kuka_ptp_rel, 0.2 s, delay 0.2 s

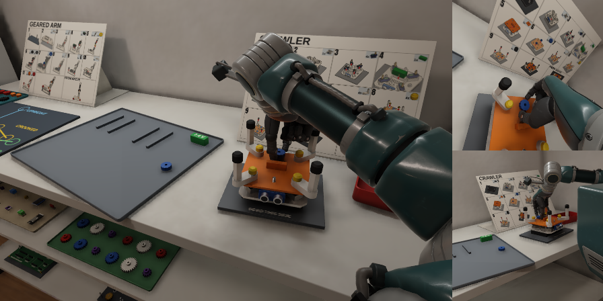R joints 93 26 -81 98 59 -86 69, 593 15 82, 0 1 -100, 100 3 0, 17, tips 15 24 124, 16 70 126, 6 44 65, -10 42 58, -22 41 52. Torso joints 555. Camera 171 -230 377, 62 59 -53, 68 -73 -1

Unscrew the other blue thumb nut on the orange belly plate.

PTP_REL {A1 3.95, A2 -2.50, A3 -4.82, A4 -3.36, A5 5.06, A6 -2.06, A7 9.69}
GRIP(18.4)
SET_middle({middle_x 0.0, middle_y 1.1, middle_z 0.8})
SET_torso({t1 -3.3})
